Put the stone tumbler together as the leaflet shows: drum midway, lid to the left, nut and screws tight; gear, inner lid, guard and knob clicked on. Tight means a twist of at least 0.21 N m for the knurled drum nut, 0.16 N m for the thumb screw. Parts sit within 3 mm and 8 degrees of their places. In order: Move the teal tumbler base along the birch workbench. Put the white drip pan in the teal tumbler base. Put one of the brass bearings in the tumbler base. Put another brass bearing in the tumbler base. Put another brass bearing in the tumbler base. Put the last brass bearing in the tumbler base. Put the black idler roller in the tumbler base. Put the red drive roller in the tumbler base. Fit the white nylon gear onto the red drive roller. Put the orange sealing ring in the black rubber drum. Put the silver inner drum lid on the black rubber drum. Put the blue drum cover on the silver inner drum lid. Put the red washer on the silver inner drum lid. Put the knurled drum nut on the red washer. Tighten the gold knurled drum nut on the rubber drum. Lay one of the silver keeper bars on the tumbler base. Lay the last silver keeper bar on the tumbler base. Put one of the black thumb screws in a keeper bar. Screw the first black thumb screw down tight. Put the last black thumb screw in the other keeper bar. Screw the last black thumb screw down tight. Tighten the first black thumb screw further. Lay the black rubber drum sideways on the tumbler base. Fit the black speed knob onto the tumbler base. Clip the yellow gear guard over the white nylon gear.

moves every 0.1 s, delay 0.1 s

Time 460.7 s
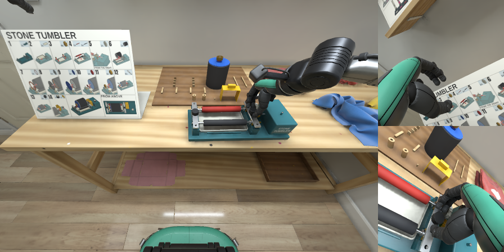C550 R554574331500600499500501600033t515523624i524570625m507570626r490540566l479539559e620520251 L416506343491587548515549414038t515480625i524427625m506427625r490460566l479461559e375516240 E500534

R500499500500460500500t500506500i499497500m499496499r500500499l500500499e509508484
R501499500501451501500t501511498i499495499m499495498r500500497l500500497
R501498501501451501500t500499500i500501500m500502500r500500501l500499500
R501499501501451501500m500503501l500500501
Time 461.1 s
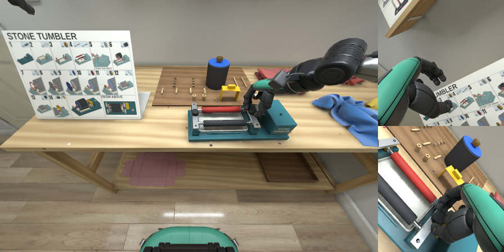C550 R554574331501600498458502591025t516527624i523567625m506567624r490540565l479540558e622523247 L416506344491587548514549414038t515480625i524427625m506427625r490460566l479461559e375516240 E500534

R500498502501450501500t499495501r500500502e494499515
R500499501501456501500l500500501
R499498501501474501500
R500499500500491501500t500501500
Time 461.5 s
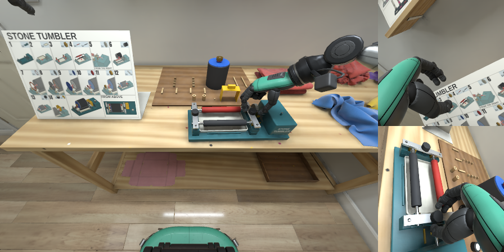C550 R554574331501600499411501546032t515523624i524570625m506570625r490540566l478539559e621523251 L416506344491587548515549414038t515480625i524427625m506427625r490460566l479461559e375516240 E500534

R500499499t500501500
Rt500505500i500496500m500496500
Rt500505500m500495500
Rt500505500i500495500m500495500
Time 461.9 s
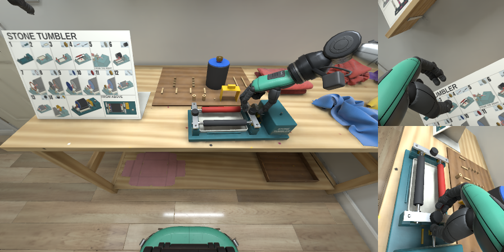C550 R554574331500600499408500539027t515526624i524568625m506567625r490540566l478539560e620523252 L416506344491587548515549414038t515480625i524427625m506427625r490460566l479461559e375516240 E500534

Rt500505500i500495500m500495500
Rt500499500i500495500m500495500
Ri500495500m500495500
R500500500500506500500i500501500m500495500
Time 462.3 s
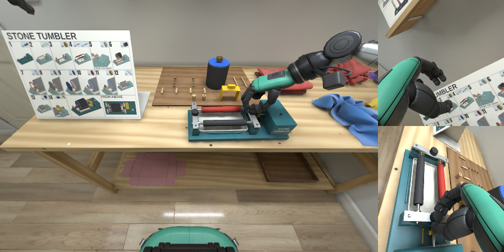C550 R554574331500600499408500539020t515527625i524563626m506561625r490540566l478539560e620523252 L416506344491587548515549414038t515480625i524427625m506427625r490460566l479461559e375516240 E500534

R500501500500521500500i500501500m500495500
R501500499499534500500t500510498i499495499m500498499r500500499l501500499
R500499498499540500500t501518495i499490497m500494496r500500497l501500497
R499500499500541500500t503525492i498487496m500490494e504495491
